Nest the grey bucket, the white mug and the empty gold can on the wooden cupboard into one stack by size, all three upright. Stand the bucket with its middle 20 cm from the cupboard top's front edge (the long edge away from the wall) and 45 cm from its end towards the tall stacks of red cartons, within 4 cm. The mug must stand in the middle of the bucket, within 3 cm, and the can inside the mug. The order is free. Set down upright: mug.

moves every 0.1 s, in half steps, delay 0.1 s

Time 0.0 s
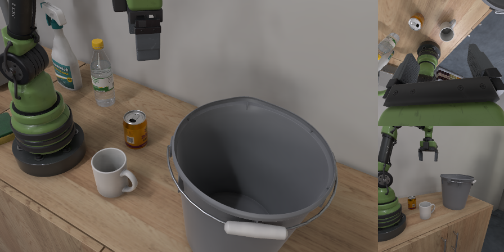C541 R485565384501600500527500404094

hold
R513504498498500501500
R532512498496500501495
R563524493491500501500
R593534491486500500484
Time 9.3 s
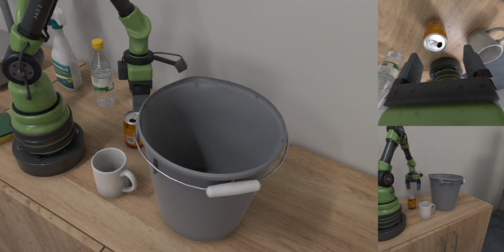C541 R475623413494600495520497402078

R480550509506514508505
R489528505
R496512501501504502497
hold
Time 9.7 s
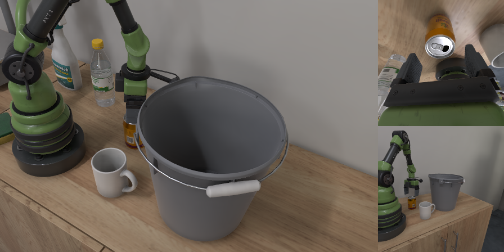C541 R472630414490600498514500401080

hold
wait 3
R499512503500498500495
R501524504502498499492
R501532504
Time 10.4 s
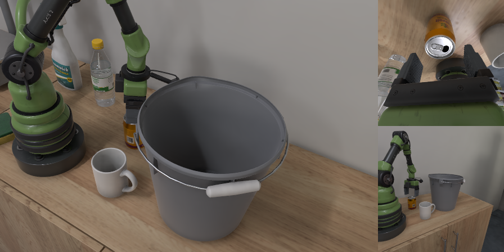C541 R472631414490599498515500401072

R501532502
R500522500
hold
hold
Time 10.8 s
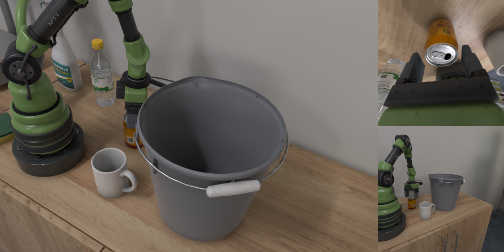C541 R472636415491600499515500401072

hold
R500500500500500500482
hold
hold
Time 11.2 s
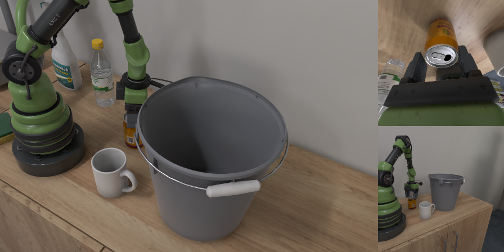C541 R472636415491600499515500401058

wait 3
R498480497
R494456494
R490426485
R487406477
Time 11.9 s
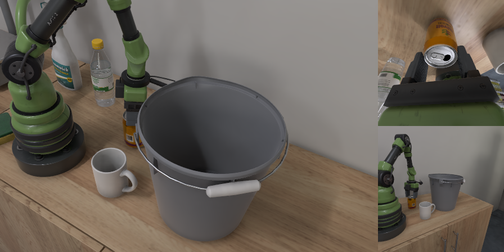C541 R471631414491600499515500401058

R485394464
R482394449
R480406427
R477424409
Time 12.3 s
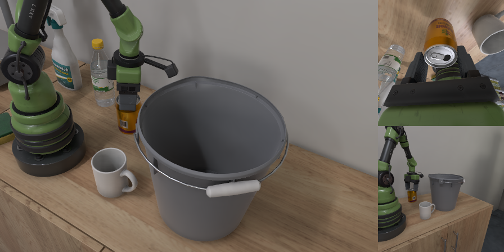C541 R469613407491600499515501401058

R476452393
R476478383
R478500382
R482512391
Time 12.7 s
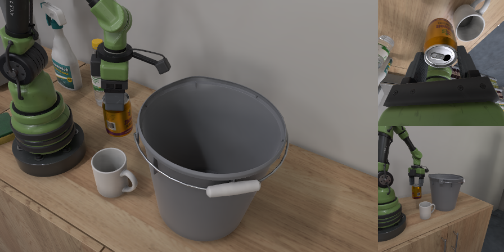C541 R465606389491600500515501401058

R488516414
R492516438
R497510463
hold
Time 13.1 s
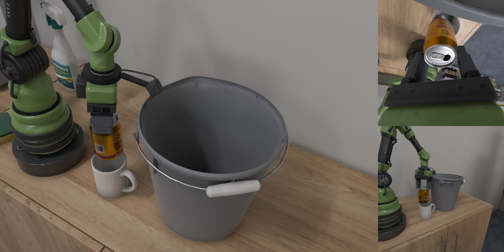C541 R463608375491600499515501401058

hold
hold
hold
R500510500
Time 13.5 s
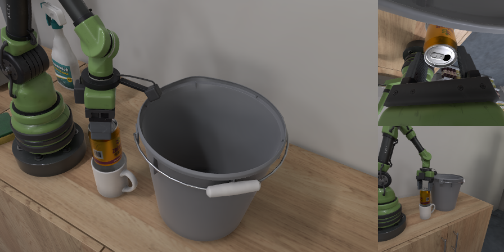C541 R463608374491600499515500401058

R501520497
R502526499
R502530499
R502540499
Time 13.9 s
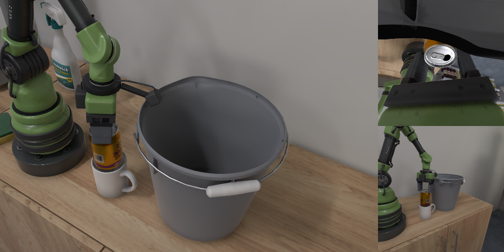C541 R463612374491600499515500401058

R502550499
R502564499
R500572500
R500570500
